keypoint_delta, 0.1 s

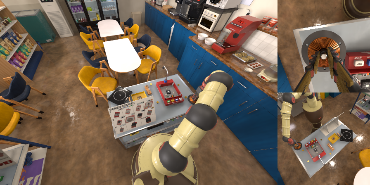R 620 909 600, 0 100 1, -97 0 -23, 23. Base. Head -19 53. Camera 1015, 0 80 60, 100 0 0

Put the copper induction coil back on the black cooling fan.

R466474524489500497508500501 B500500500
